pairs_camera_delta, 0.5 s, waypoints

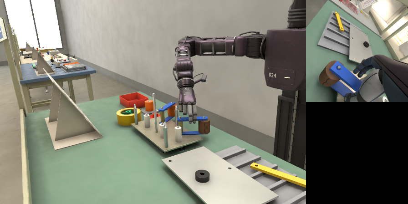R 147 60 947, 8 95 30, -4 30 -95, 44, tips 13 11 105, 20 68 106, 5 68 105, -8 34 56, -18 33 50. Base. Camera 445, -7 -95 -30

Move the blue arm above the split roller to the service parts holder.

position x=+1 y=+0 z=-1 rotation rx=+0.0 ry=+0.0 rz=+0.1 grip=-6 thumb thumb_x=+0 thumb_y=+5 thumb_z=+0 index index_x=+0 index_y=-5 index_z=+0 middle middle_x=+0 middle_y=-5 middle_z=+0 ring ring_x=+0 ring_y=+0 ring_z=+0 little little_x=+0 little_y=+0 little_z=+0 | base forward=+0 left=+0 turn_left=+0.0
